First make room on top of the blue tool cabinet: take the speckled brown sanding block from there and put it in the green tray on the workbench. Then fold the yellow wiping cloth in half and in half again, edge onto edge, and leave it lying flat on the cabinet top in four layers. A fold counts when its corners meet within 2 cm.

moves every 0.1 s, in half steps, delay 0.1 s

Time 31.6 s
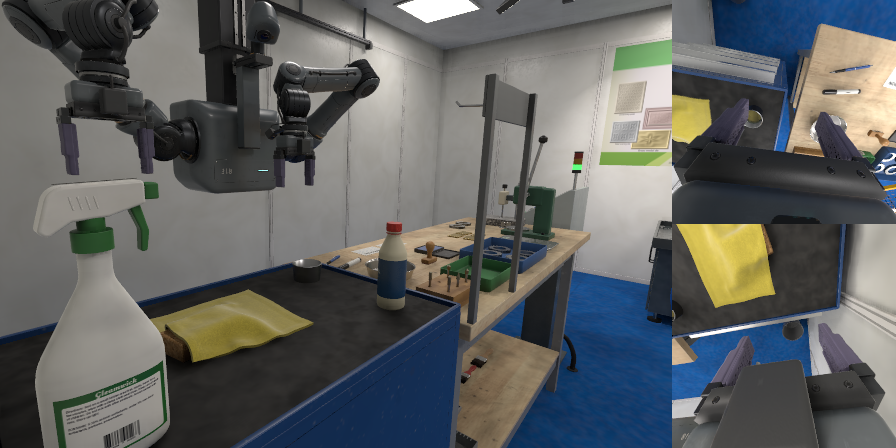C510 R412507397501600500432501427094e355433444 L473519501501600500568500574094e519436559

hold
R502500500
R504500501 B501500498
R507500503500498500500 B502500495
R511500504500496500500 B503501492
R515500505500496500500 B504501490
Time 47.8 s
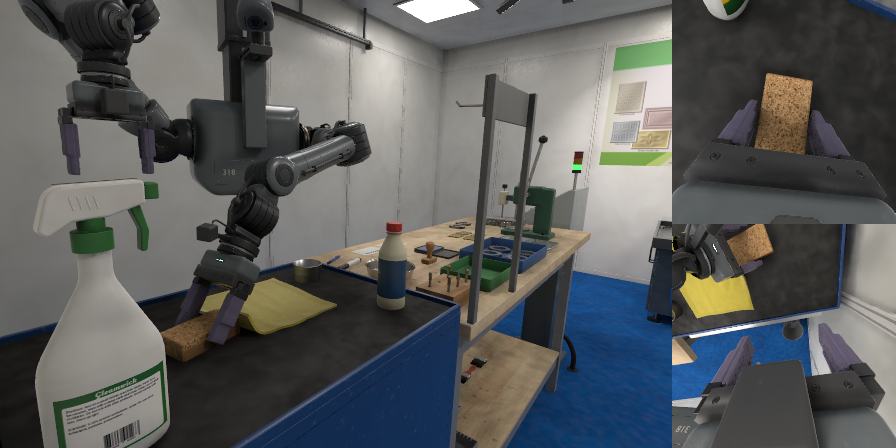C510 R412507397501600499431500427094e358427449 L449570383469581451415500553071e509491478

L500500500500500500495
hold
L500500500500500500495
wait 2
L488490482
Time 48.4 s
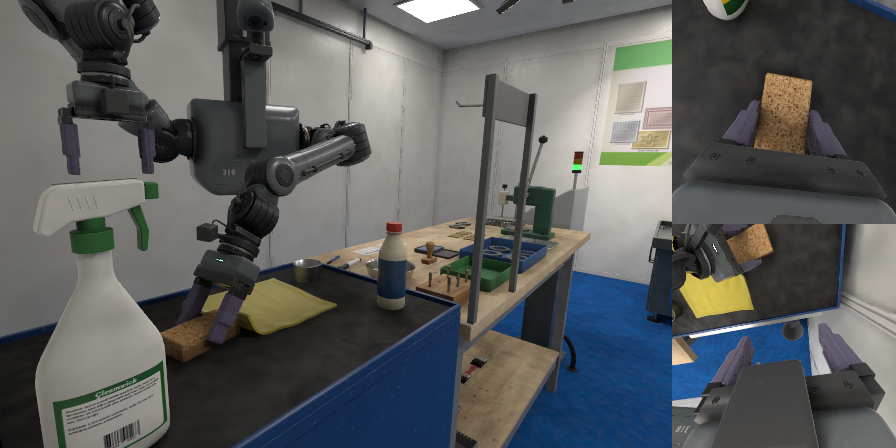C510 R412507397501600499431500427094e358427449 L449570383469581451415500553065e509491478

L477478468
L479458478
L493444495
L504446507
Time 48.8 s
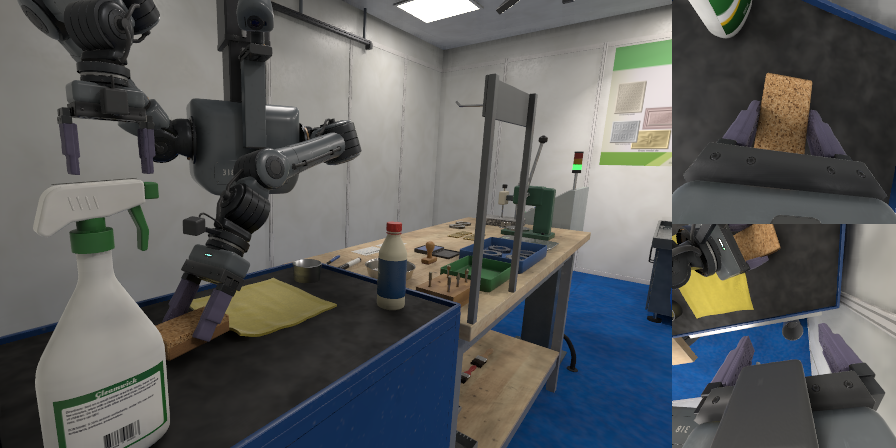C510 R411507397501600499431500427094e358427449 L445565379469581451416500553065e502489477

L507458513
L511470522
L521476535
L534478550e570472523
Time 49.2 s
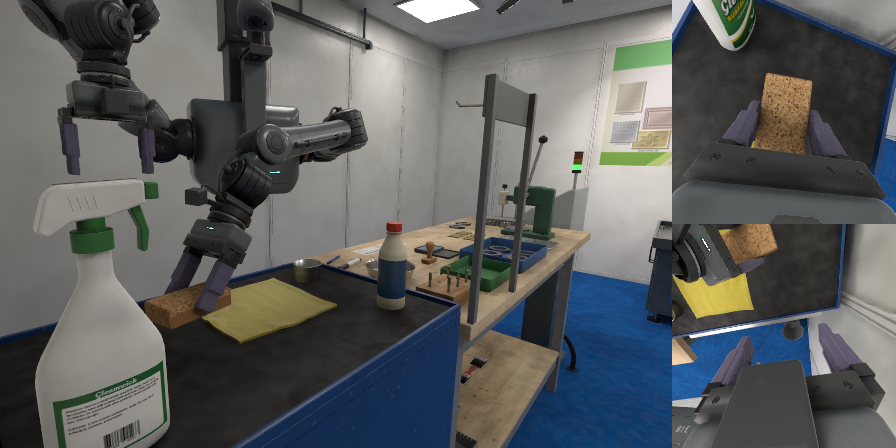C510 R412507397501600499431500427094e357427449 L447555382469581451415500553065e507483478

L545482564
L556484575
L563486581
L566490585
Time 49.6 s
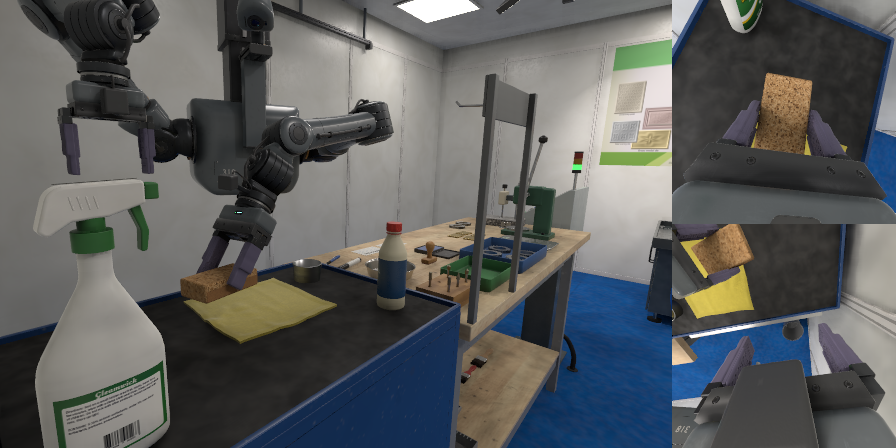C510 R412507397501600499431500427094e357427449 L456551395469581450415500553065e525477485

L566494585
L565498579
L565498573500502500500e570490564
L565500569500504500500
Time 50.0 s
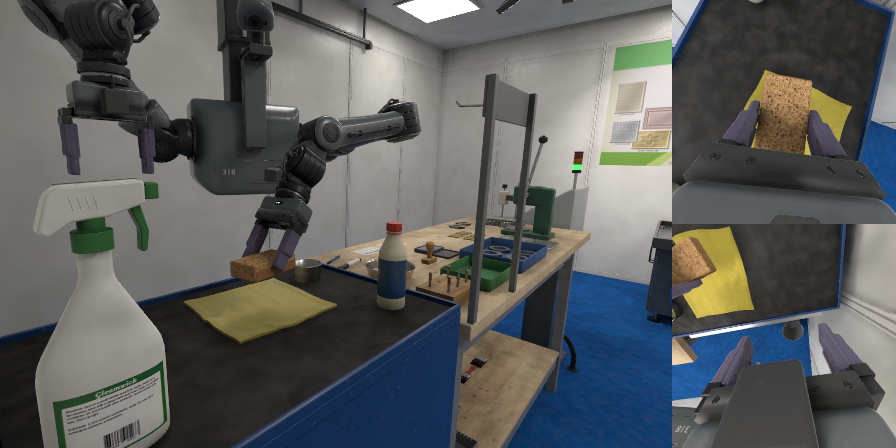C510 R412507397501600499431500427094e357427449 L471549413469581450415500553065e544475498

L562502567502506500500
L561506570502510500500
L560502568500512500500
L561502570500512500500
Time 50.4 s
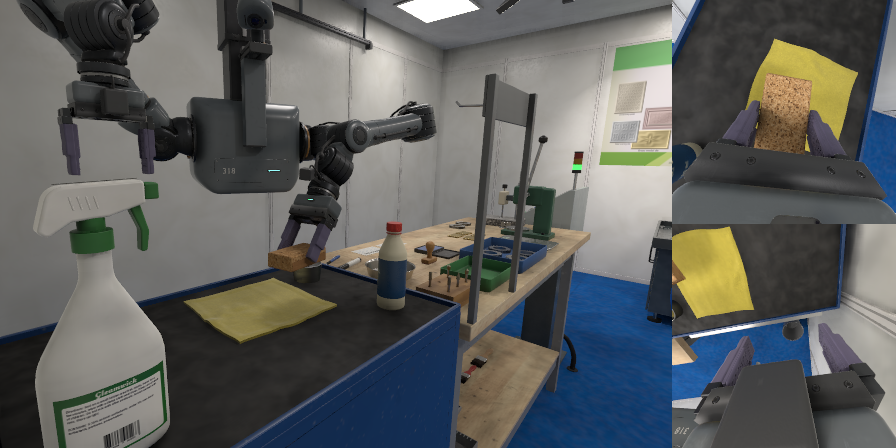C510 R412507397501600499431500427094e357426449 L484549429467581452418501557065e558475513

L563500571502510500500
L565500569502510502500
L564500565500510500500e530502592
L560500564500510500500
